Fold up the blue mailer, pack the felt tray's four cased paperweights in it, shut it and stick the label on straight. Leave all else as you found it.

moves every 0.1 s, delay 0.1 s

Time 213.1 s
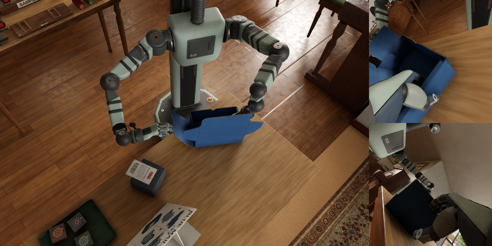C558 R486790426580557517556418512059t513504605i517575605m504576606r489575602e419760475 L572803444529596507596471502004t511468603i518451603m504451603r490454600e611730494

Rm499499499 Li498516493
Li495513494m500505498
hold
Lt503468481i498517492r500506497
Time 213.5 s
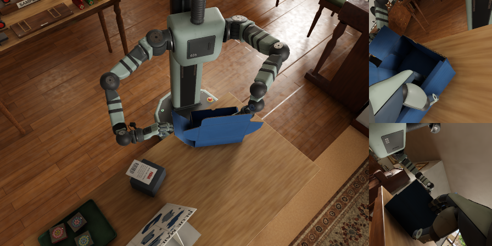C558 R486790426580557517556418512058t513504605i517575605m503574605r489575602e419759475 L572803445529596506596471503005t511468603i518450604m503450603r490453601e611730494

R504498502500501500500m500501500
R510494504500503501500 Li500518492
R514491506500504501500 Li503520490
R515491507499504501500 Li502519491
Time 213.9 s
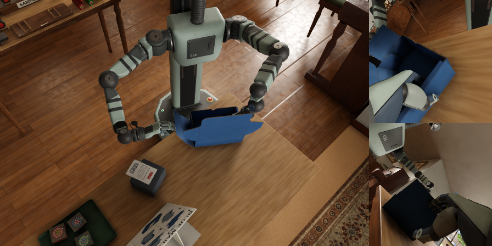C558 R488788427580558514557418510058t513504605i517575605m503574605r489575602e418756475 L572803444529596507596471502004t511468603i517451603m503451603r490453600e611730494

R516492507499504502500m500502501 Lt503468481i499517492r501506497
R517492507
R517493507500501502500 Li501518491
R518494506500500503500
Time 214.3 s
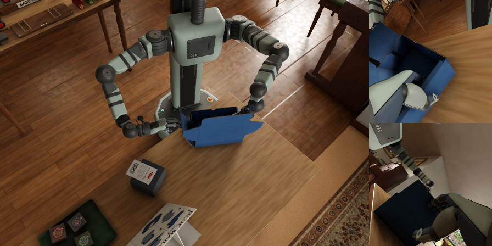C558 R495785429580559510559419508059t513504605i517575605m503576606r489575602e416748476 L572803444529596506596471502004t511468603i516451603m503451603r490454600e611730494

R519494506499500504500
R520496506499500504500 Li500517492m500505498
R521497506499500504500
R521498506500499504500m500500499
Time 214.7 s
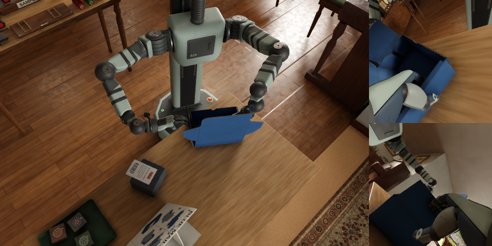C558 R503783431577564510563423508059t513504605i517575605m503576606r489575602e417743475 L572803444529596506596471502004t512468603i517451603m503451603r490454600e611730494

R519498506500500504500i501500500m500499499
R518499505499500504500
R515500504499500504500
R512500504 Lt504468481r501507496
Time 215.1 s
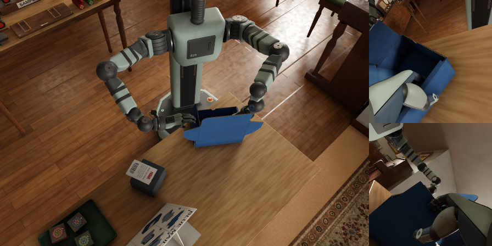C558 R511783433573568509567427509058t513504605i518574605m503575605r489575602e420739473 L572803444529596507596471502004t511468603i516451603m503451603r490454600e611730494

R509500504500500502500
hold
Ri500503500
hold
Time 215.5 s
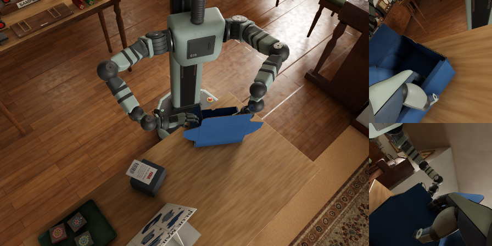C558 R513784434571570510569428509058t513504605i518573605m503575605r489575602e421737472 L572803444529596507596471502004t512468603i516451603m503451603r490454599e611730494

Ri500504500
R504499501499500502500
R509500502499500505500
R511501503499500508500
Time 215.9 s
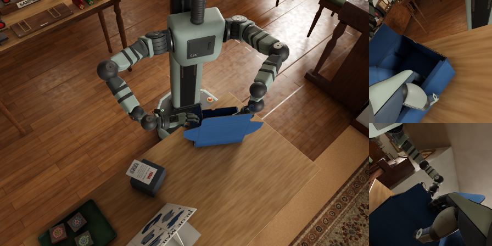C558 R514783434570571509570430509058t513504605i518575606m503575605r489575602e421736472 L572803444529595507596471502004t512468603i516451603m503451603r490454599e611730494

R511501503499500509500
R510501502498500509500e507490496
R508503502498500509500
R507505502499500509500m500501501
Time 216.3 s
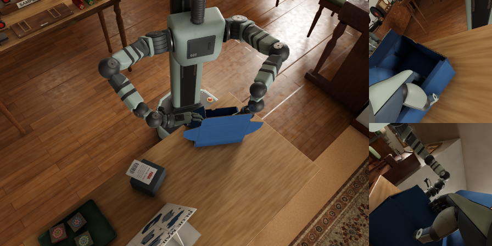C558 R518785434560579508579439510059t513504605i518577605m503574604r489575602e424731470 L572803444529596507596471502004t512468603i516451603m503451603r490454599e611730494

R507506502499500509500i500499500m500502501
R506506502498500509500i500498500 Lt505468481i500516493m500504499
R505505501498500510500
R504505501499500510500
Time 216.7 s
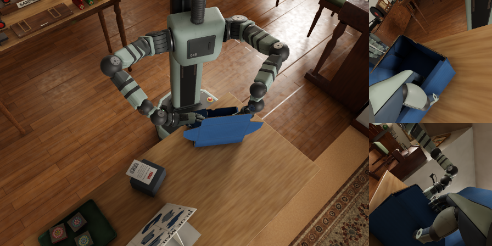C558 R520787435549587506586450511059t513504605i518576605m503575605r489575602e428727469 L572803444529596507596471502004t512468603i515451603m503451603r490454599e611729494

R504505501499500510500 Li502519492r500507496
R504505502499500510500
R503505502498500511500m501501501 Li501518492
R502505501498500511500 Li498514494r501507496
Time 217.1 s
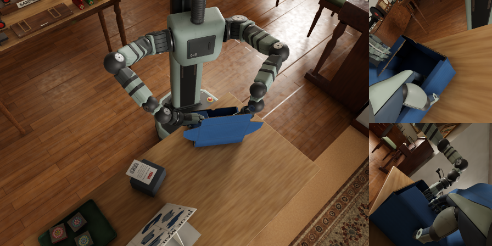C558 R521790435536593505593464512059t513504605i518575605m503575605r489575602e433721468 L572803444529596506596471502004t513468603i519451604m503451603r489454599e610729493

R502505501499500510500 Li497513495
R502506501499500510500
R502506502498500510500 Li499516493
R502506502498500510500m499500500
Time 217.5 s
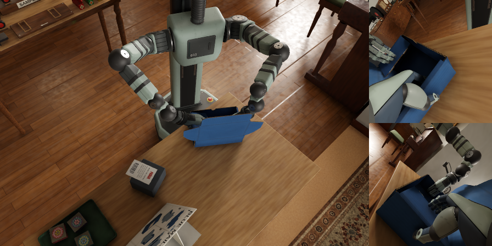C558 R521793435521598503597479513059t513504605i518575605m504576606r489575602e438715467 L572803444529596506596471502004t513467603i517450604m503451603r489454599e611729494

R502506501499500509500m499499500
R501506500499500508500
R500506500499500508500
R500505501499500507500m500499500
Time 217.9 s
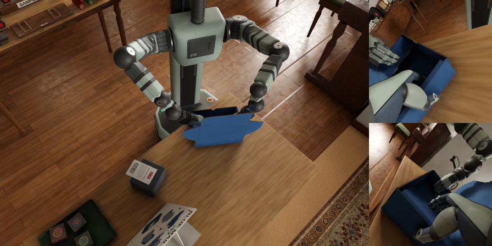C558 R521795435509600501599491513059t513504605i518575605m503576606r489575602e445711466 L572803444529596506596471502004t513467603i517450604m503451603r489454599e610729494

R500504501499500505500
R500503501499500503500
R500501501500500502500m500499500
hold
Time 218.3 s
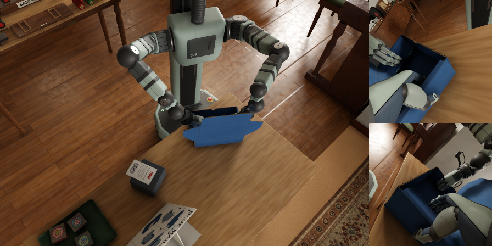C558 R521797435502600500599498513059t513504605i518575605m503576606r489575602e448709465 L572803444529596506596471502004t513467603i517450604m503451603r489454599e610729494

Rm500498499
hold
Rt500499500m500499500
R499502501500500501500t500502500m500500501r500496500
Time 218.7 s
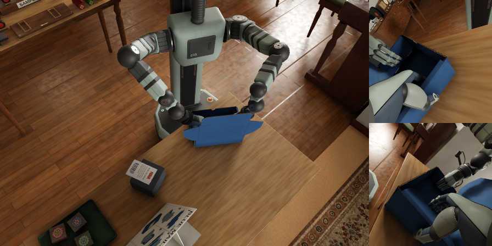C558 R521797435502600500599498513059t513504605i518575605m503575605r489575602e449709465 L572803444529596506596471502004t513467603i517450604m503451603r489454599e610729494

R498503500499500503500t500503500r500495500
R498504500499500504500
R498504500499500504500t500503500r500497500
R498504500500500504500t500503500r500500499 Lt503469482
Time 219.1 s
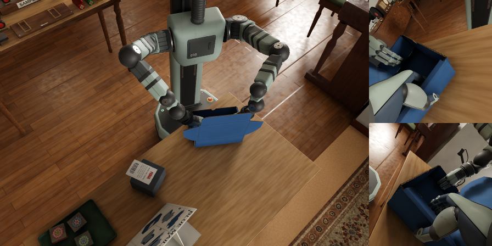C558 R520798435498600500599502513057t513506605i518575605m503576606r490571602e450709465 L572803444529596506596471502004t513467603i517450604m503451603r489454599e610729494

R498504500500500504500r500501500
R498503501499500503500t500505499i500496500m500498499r500499500
hold
Rt500505500i500494500m500496500r500499500
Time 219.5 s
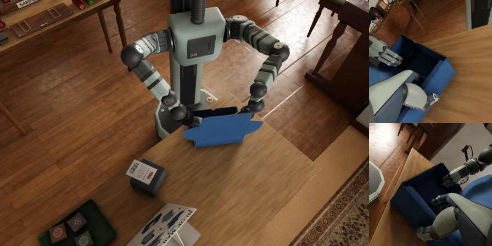C558 R519799434493600499599507513051t513511604i518574605m503575605r490571602e452708465 L572803444529596506596471502004t513468603i517450604m503451603r489454599e610729494

Rt500505500i500494500m500495500r500499500
Ri500494500m500495500
Rt500504500i500494500m500495500r500499500
Rt500494500i500497500m500497500
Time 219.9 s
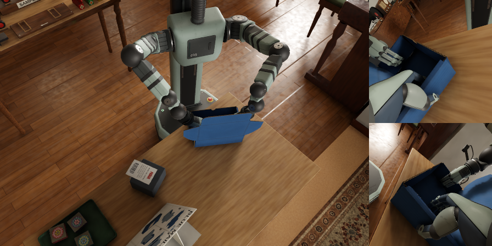C558 R519799434493600499599507513044t513514604i518571605m503571605r490570602e453708465 L572803444529596506596471502004t513468603i517450604m503451603r489454599e610729494

Rt500493500
Rt500501500i500498500r500499500
R499501500t500509499i500496500m500498500r500496500
R497502500500500501500t500510499r500495500
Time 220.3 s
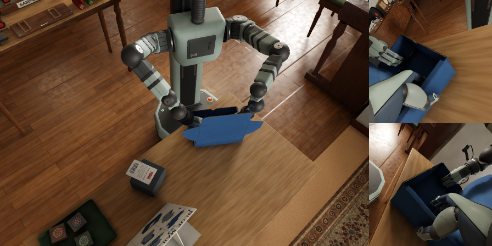C558 R519799434493600499599507513046t513512605i518570605m503570605r490569602e453708465 L572803444529596506596471502004t513467603i517450604m503451603r489454599e610729494

R495502500t500507499
R495502500500500501500i500495500m500497500r500496500
R496503500t500503500i500494500m500496500r500499500
R496503500t500503500i500495500r500499500
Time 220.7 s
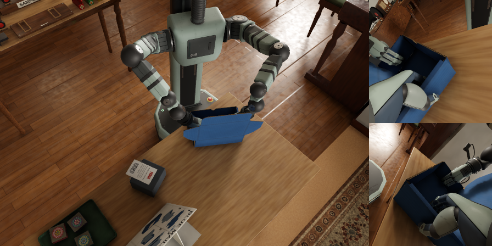C558 R517800434492600499599508513035t513520604i518567606m503568605r490565602e452708465 L572803444529596506596471502004t513467603i517450604m503451603r489454599e610729494

Rt500504500m500497500r500499500
Ri500496499m500497499
Rt500503499i500495499m500497499
Rt500503499i500495499m500497499r500499500
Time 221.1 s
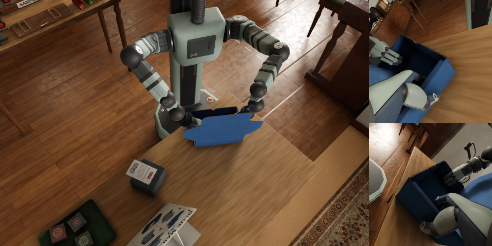C558 R517801434492600499599508513029t513524604i518565605m503565605r490565602e452708465 L572803444529596506596471502004t513467603i517450604m503451603r489454599e610729494

Rt500502500m500497500
Rt500503500i500495500r500499500
Rt500504500m500497500r500499500
Rt500506498i499494499m500496499r500498500
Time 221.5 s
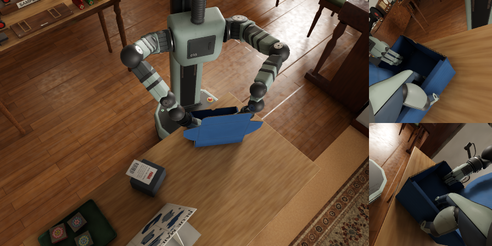C558 R517801434492600499599508513026t513525604i518563605m503564605r490564602e452708465 L572803444529596506596471502004t513467603i517450604m503451603r489454599e610729494

Rt500508498i499493499m500496499
Rt501508498i500493499r500498500
Rt501509498i500493499m500497500r500498500
Rt501510497i500493499m500497500r500498500
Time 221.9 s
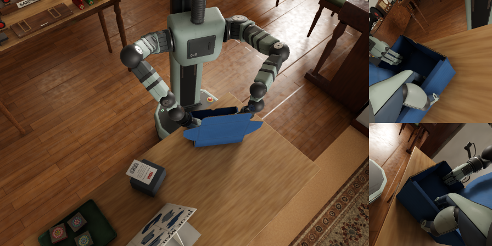C558 R516801434492600499599508513021t513527603i518560605m503561604r490561602e452708465 L572803444529596506596471502004t513468603i517450604m503451603r489454599e610729494

R500499501500500499500t501512496i500493498m500496499r500498499
R500499501500500496500t501513495i500492498m500496499r500497499
R499498501501500493500t501514495i500491498m500496499
R499498501501500492500t501515495m500496499
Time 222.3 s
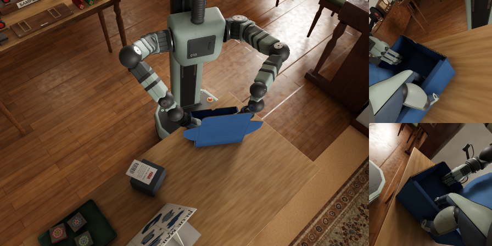C558 R516801434496600499599504513019t513528603i518559605m503560605r490559602e451709465 L572803444529596506596471502004t513468603i517450604m503451603r489454599e611729494

R499498501501500493500t502516495i499490498m500495499
R499498501501500494500t502517494
R499499501500500496500t502518493i499489497m501494499r500498500
R500499501500500498500t502519492i500487496m501493498
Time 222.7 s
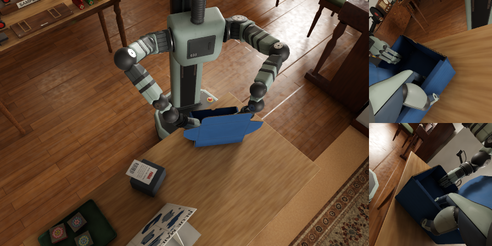C558 R516801434506600501599494513017t513529603i517558605m503559605r490559602e445712465 L572803444529596506596471502004t513468603i517450604m503451603r489454599e611729494

Rt502520492
Rt503521491i500486496m500493498r500497499
Rt503522490m500493498
Rt503523490i499486496m500493498r500497500
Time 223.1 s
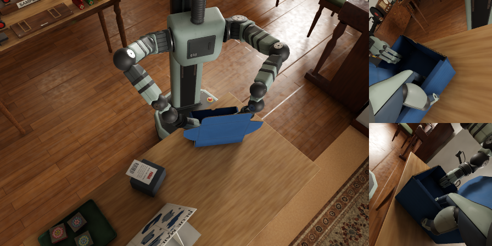C558 R516801434507600501599493513014t513530603i518556605m503557605r490557601e444713465 L572803444529596506596471502004t513468603i517450604m503451603r489454599e611729494

Rt503524489i499486496m500493498
Rt503525489r500498500
Rt504526487i500486495m500493498r500497499
Rt504527486i500485495m500493498r500497499
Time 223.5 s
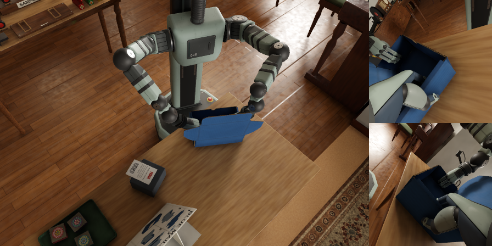C558 R515801434507600501599493513008t513532603i517553604m503554604r490555601e444713465 L572803444529595507596471502004t513468603i517450604m503451603r489454599e611729494

Rt504527486m500493498
Rt504527485i499486495r500498500
Rt504528484m501494498
Rt505529483i499485494m501494497r500498500
R503499502499500502500t505530482i499485493r500497500
R503501502499500504500t505531481i499484493m500493497
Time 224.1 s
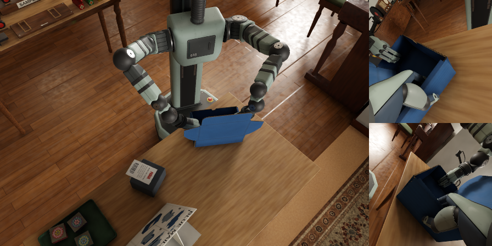C558 R515801434507600501599493513004t513534603i518550604m504551604r489552601e444713465 L572803444529595507596471502004t513468603i517451604m503451603r489454599e611729494

R503502502499499504500t505531480r501497499
R503503502500499504500t505532479r501496499
R503504502500500504500e507501496
R503504502500500503500
